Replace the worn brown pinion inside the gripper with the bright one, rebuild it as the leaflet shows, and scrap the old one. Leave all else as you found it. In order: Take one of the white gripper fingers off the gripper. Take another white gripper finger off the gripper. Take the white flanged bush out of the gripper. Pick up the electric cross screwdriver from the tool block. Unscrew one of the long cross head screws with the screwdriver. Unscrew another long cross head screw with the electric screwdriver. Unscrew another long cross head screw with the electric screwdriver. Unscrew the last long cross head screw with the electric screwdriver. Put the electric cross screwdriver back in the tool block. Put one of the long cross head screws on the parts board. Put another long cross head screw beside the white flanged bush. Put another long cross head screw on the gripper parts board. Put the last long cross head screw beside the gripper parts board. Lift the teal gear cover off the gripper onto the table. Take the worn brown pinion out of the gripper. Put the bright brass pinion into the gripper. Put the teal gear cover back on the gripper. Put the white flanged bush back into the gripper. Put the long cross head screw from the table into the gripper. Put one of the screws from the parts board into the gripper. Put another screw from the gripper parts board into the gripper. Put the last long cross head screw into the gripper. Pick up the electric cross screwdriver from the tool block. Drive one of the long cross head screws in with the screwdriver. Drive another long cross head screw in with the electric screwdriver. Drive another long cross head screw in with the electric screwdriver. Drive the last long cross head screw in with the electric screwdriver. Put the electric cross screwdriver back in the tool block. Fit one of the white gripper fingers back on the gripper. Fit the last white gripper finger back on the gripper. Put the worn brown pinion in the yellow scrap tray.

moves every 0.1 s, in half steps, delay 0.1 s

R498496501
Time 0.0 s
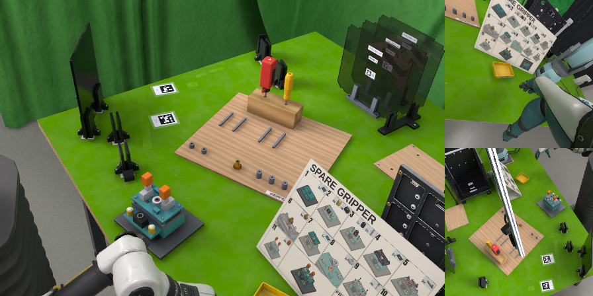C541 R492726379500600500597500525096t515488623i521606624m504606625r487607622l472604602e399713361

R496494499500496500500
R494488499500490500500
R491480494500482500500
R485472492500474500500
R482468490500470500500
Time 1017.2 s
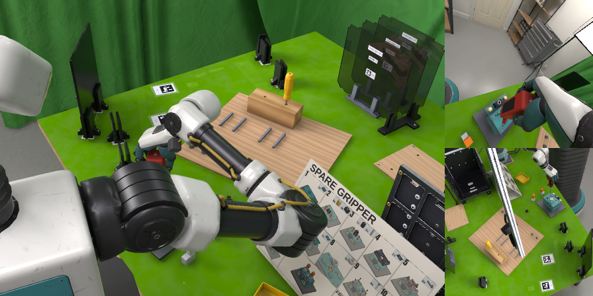C541 R465701462499600500405499530036t507522623i522570625m505575626r487563621l472567609e536669395

hold
R498498499
R497504497
R499508496
R497508497
R498508499
R498510499
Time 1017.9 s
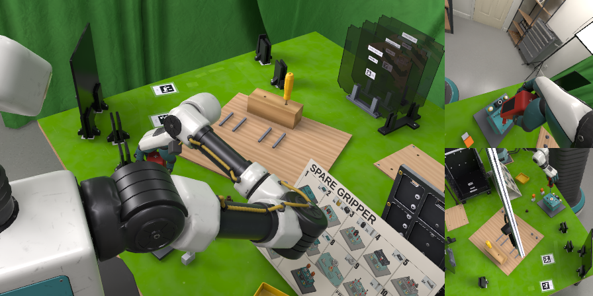C541 R466702462499600500405499530036t507522623i522570625m505575626r487563621l472567609e535670394

hold
hold
hold
hold
hold
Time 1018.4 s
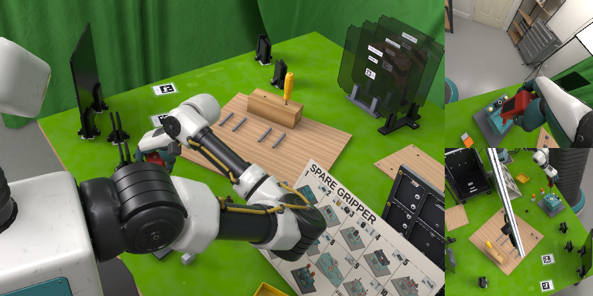C541 R465703462499600500405499530036t506522623i522570625m505575626r487563621l472567609e535670394

hold
hold
hold
R500508500
hold
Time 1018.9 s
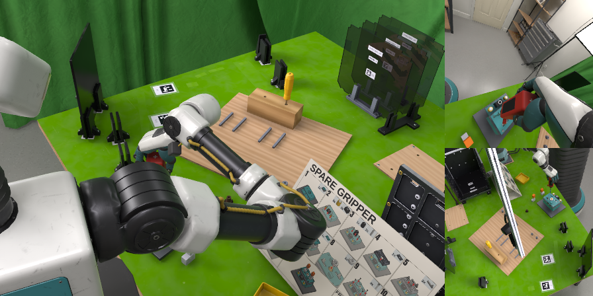C541 R465703462499600500405499530036t506522623i522570625m505575626r487563621l472567609e535670394

R500510500
Rt510538486m500482493r500499500
R498508501
hold
hold
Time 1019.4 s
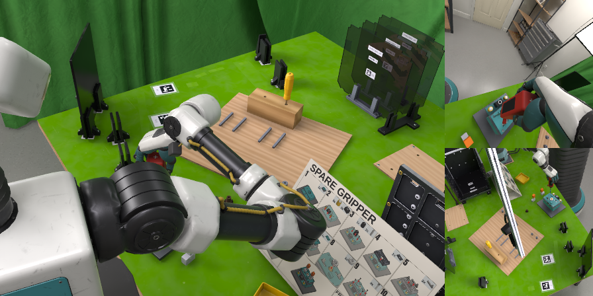C541 R465703462499600500405499530036t507522623i522570625m506575626r487563621l472567609e535670394

hold
R499508498
hold
hold
R498508501i498478492r500500501
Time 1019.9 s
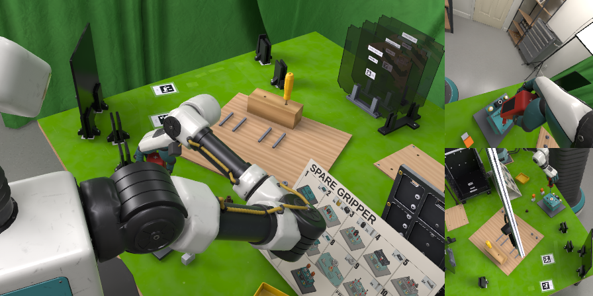C541 R465703462499600500405499530036t507522623i522570625m506575626r487563621l472567609e535670394

hold
hold
Rm499482494r500504501
R498508501
hold
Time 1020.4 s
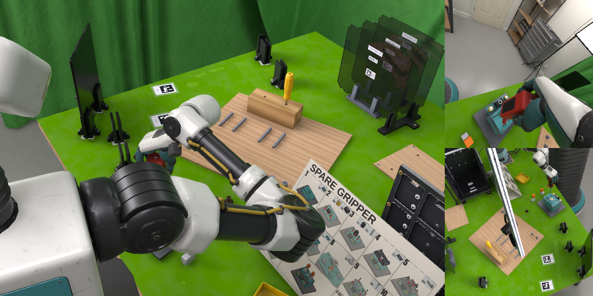C541 R465703462499600500405499530036t507522623i522570625m506575626r487563622l472567609e535671394

Ri499478493r500498499
Rr501495499
hold
Rr500498500
Rr500502500
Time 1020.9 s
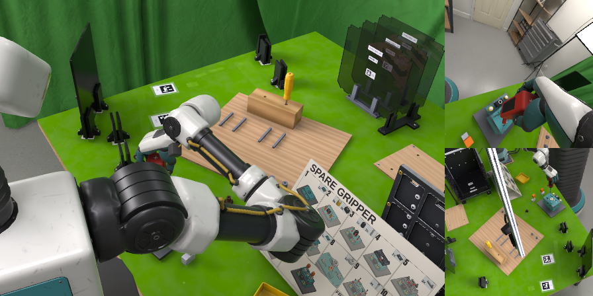C541 R466704462499600500405499530036t507522623i522570625m505574626r488564622l472567609e535671394

hold
hold
R498508499r500496499
hold
hold
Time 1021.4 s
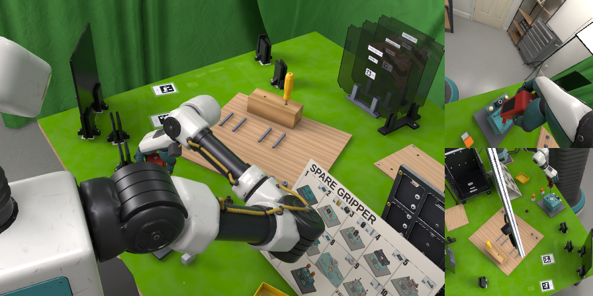C541 R465704462499600500405499530036t507522623i522570625m505575626r487565622l472567609e534671393

R498508501r500501500
hold
hold
R498508501498502501500t513538487i498480493r501496499
Rt519538488i498482494r501493498
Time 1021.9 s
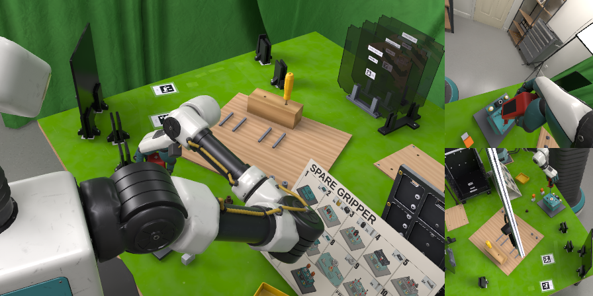C541 R465704462499600500404499530034t499522622i522567625m506575626r487566622l472567609e534671393

R499508498t518538487r501496499
Rt517539487r500499500
hold
Rt512539486m499484496r500500499
Rt507540485i498478493r500503500
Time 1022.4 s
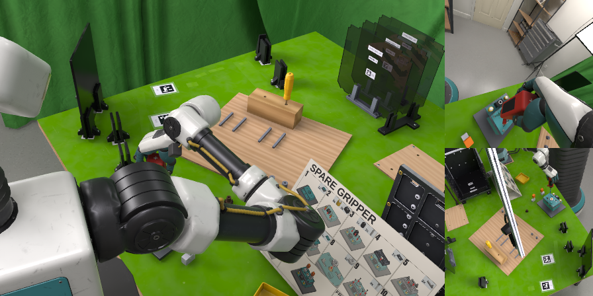C541 R465704462499600500405499530036t509521624i522570625m505574626r487563622l472567609e535671393

R498508501i498479493r500501500
Rt514538487m499482495r501495499
R501510502t516538487m499483495r501495499
hold
hold
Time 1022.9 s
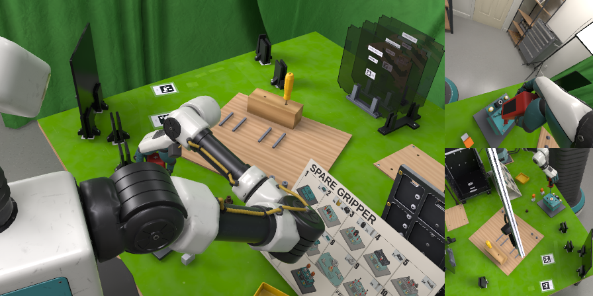C541 R465704462498600500405499530035t501522622i522568625m505576626r487564622l472567609e534671393

hold
hold
R498494499t512539486r500501500
R498478499r500498499
R498468501
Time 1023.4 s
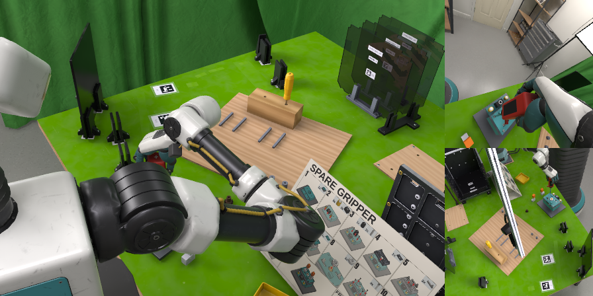C541 R465704462499600500405499530035t502522622i522568625m505575626r487564622l472567609e535671394

R496462501t510539486
R496472499t508539485r501500500
hold
Rt507539485
hold
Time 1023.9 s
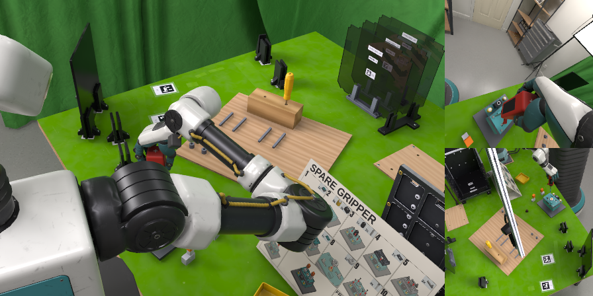C541 R465698462499600499405499531036t504522623i521569625m504575626r488563621l472567609e537666395

Rt507538486r500498500
R495496504t506531491i499484495m500485496
R486498510t505524494i499487497m500487497r500499500
R479498519t504519496i500490498m500488497r501500500
R473496527t505516497i500491498m500489497r501501500
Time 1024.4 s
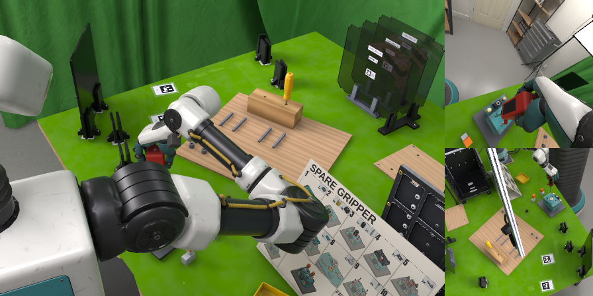C541 R465698463499600499405499531036t502522622i521569625m505576627r487564622l472567609e535669396

R468496531t505515498i499493498m500490497
R466496531t506513498m500491497
R466496531t506513499i499494499m500492498
R468494531t505512499
R468496531
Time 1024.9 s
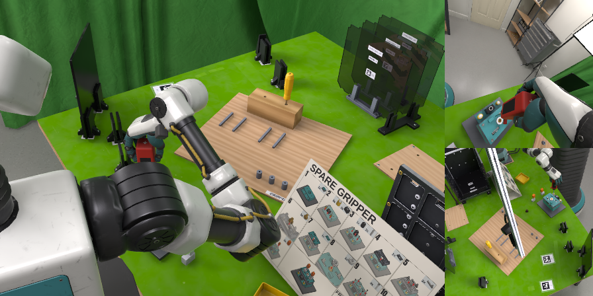C541 R458699470499600499405499531037t504520623i521569625m505575626r488564622l472567609e515684402

R470496530t504511498m500493498
R469496528500500500500i500494498
R469496528
R472496525m500494499
R477496520
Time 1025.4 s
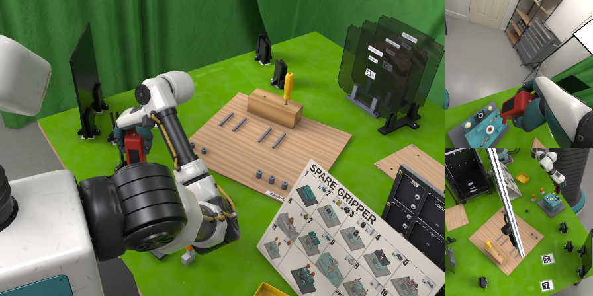C541 R450699479498600499405499531038t508519624i522570625m505574626r488564622l472567609e497688408

R486496509t502511499i499494499
R492494502
hold
hold
hold
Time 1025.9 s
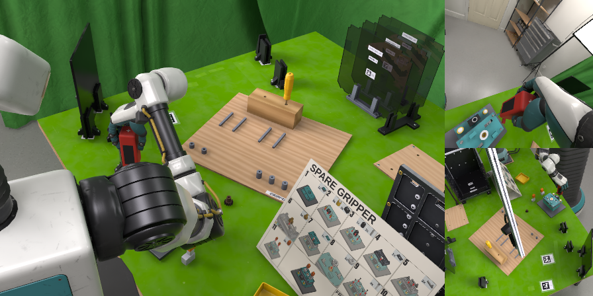C541 R447699482499600499405499531038t508519624i522570625m505574627r488565622l472567609e491688411

hold
hold
R501494496
hold
hold
hold
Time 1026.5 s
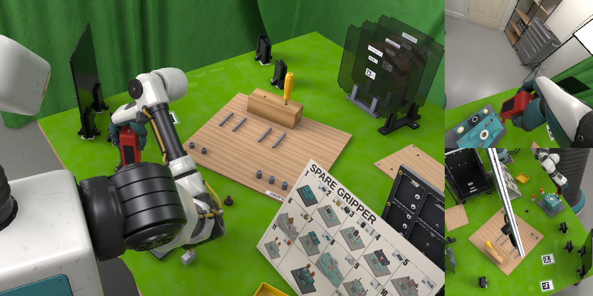C541 R447699482498600499405499531038t508519624i522570625m505574627r488565622l472567609e491688411

R499498496t501515497i499492498m500493498
R499500496t499528492i499486496m500490497r500499500
R499502496t502540485i499479494m500486496r500498499
R499502496t503540485i499479493m500485495r500497499
R498500499t506540485i499479493m500483495r501495499l500499500
R498498499
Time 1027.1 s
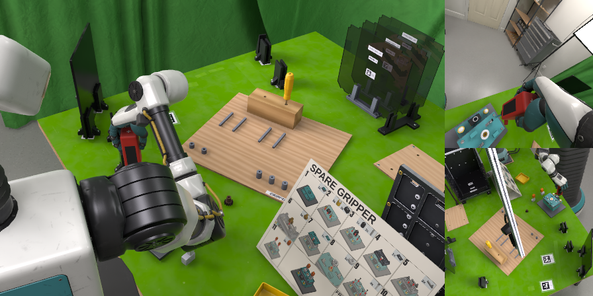C541 R447701482499600499405499531034t500523622i523568625m506575627r487566622l472567609e491688410

R498496499t510538487r501494498
hold
Rt513538487i497482494r501493498
hold
hold
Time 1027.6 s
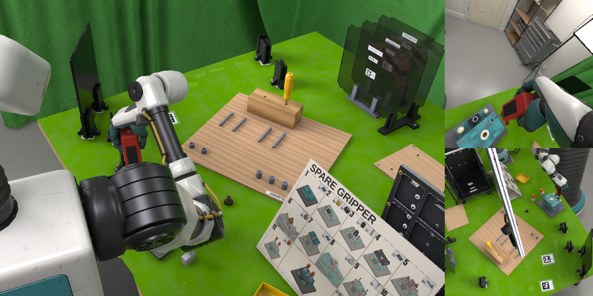C541 R447701482499600499405499531033t497523622i523567625m507575627r488566622l472566609e491688410

Rt506520496i499490498m499491498r500497499
R499492498t499500500i501499500m501500500r500501500
R499490498t499498500i501502500m500502500r500502500l500502500
R498488499t499498499i500502499m500503499r500503500l500504500
R497488497l500503500
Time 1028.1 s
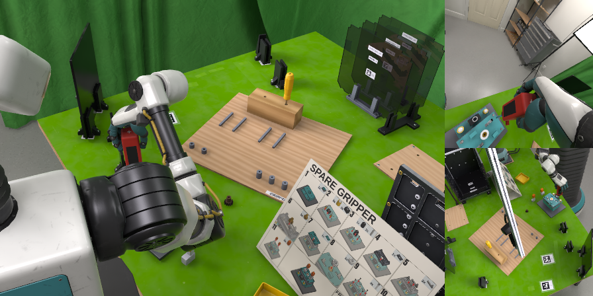C541 R447701482498600499405499531038t497520622i523569625m507577627r488568622l472567609e491688410

Ri500501500m500501500
R499496496t517503503i498502501m497494499r500503499l500505500
Rt518510502i498498500m497496499
Rt515521498i498491498m498494498r500499500l500501500
Rt503528493i499485496m500494498
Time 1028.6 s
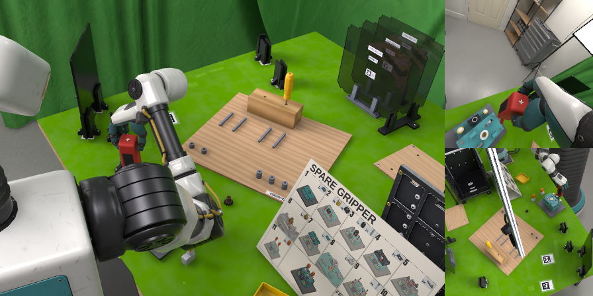C541 R447699482499600499405499531039t511520624i521572626m504576626r488571621l472573609e491688411

Rt497518495i500488497m500496498
Rt497512497i500492498m501497499
Rt501509498i500493499
Ri499492499
Rt502510498
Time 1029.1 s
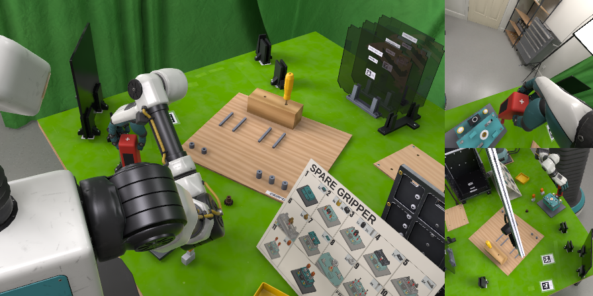C541 R447700482499600499405499531038t507522623i522572626m505577625r488569622l472571609e491688411

Rt502511498m500497499
hold
R499496498
R502496499
R501496502
R501496504
R499496504
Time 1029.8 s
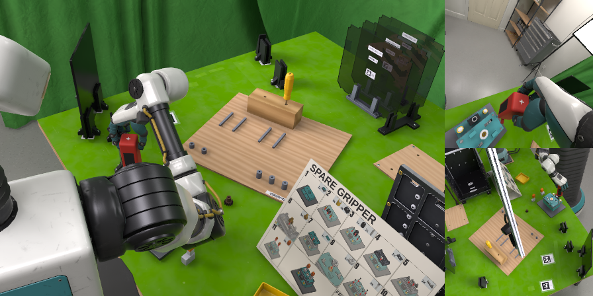C541 R447700482498600499405499531038t508521623i522572626m505577625r488569622l472571609e491688411

R501496504
R501496504
R501496504
R502496506
R502496506
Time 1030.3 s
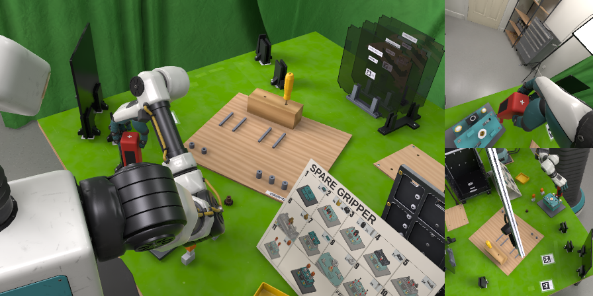C541 R447699484498600499405499531038t508521623i522572626m505577625r488569622l472571609e491687412

R501498504
R499498504499500498500
R499496504
R501496502
R501498502
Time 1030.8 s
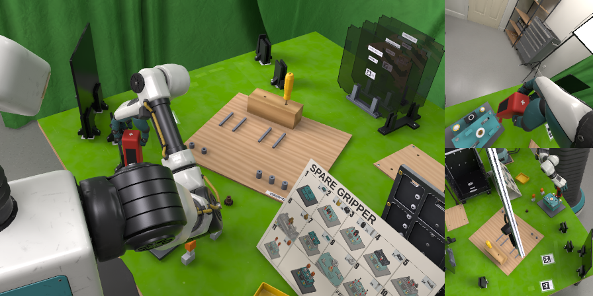C541 R448699486499600498405500531038t508521623i522572626m505577625r488569622l472571609e490686413

hold
hold
hold
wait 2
Rt516509499i500493498m498491499
hold
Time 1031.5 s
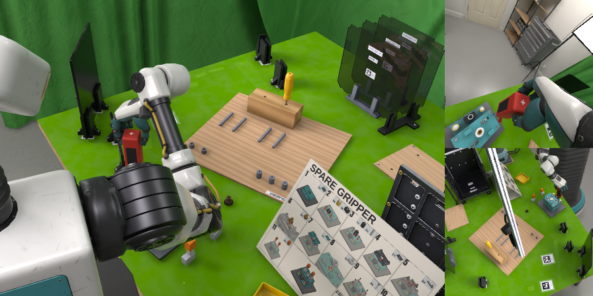C541 R448699486499600498405499531038t508521624i522572626m505577625r488569622l472571609e490686414

Rt514509499m499492500
Rt508510498i500493499m500498500
Rt502510498
Rt497509499m500499501
hold
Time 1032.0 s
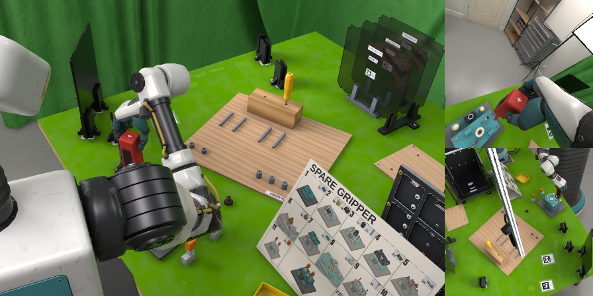C541 R448699486499600498405500531037t525520624i522572625m503571626r488569622l472571609e490686414

hold
hold
Rt500509499i499493500m501495499
Ri498491500m501490497
hold
Rm500492498
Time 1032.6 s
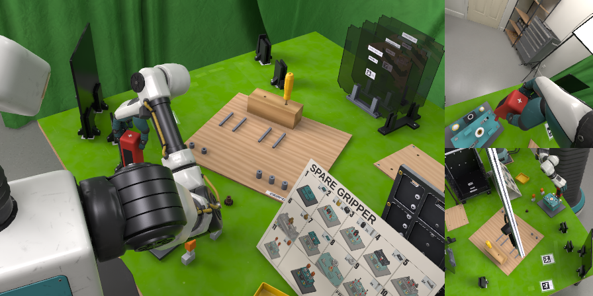C541 R448699486499600499405499531037t522518625i522571626m504570627r488569622l472571609e490686414

Rt499512498m500494498
Rt498513498i500494499
hold
R499498498500500500500
hold
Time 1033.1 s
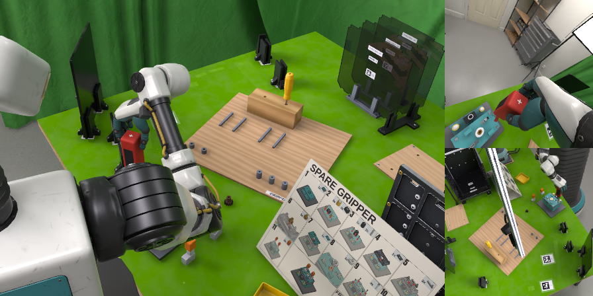C541 R448699486499600499405499531037t521517625i521570627m503569626r488569622l472571609e490686414

hold
hold
hold
hold
hold
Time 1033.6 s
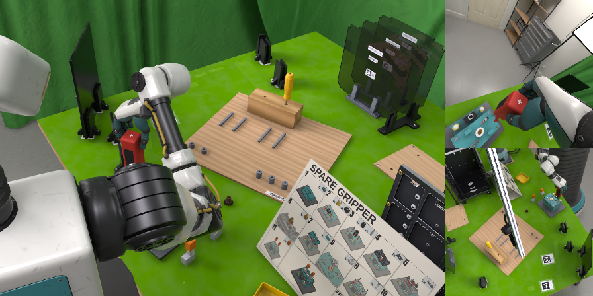C541 R448699486499600498405499530037t521517625i521570627m503569626r488569622l472571609e490686414

hold
hold
hold
hold
hold
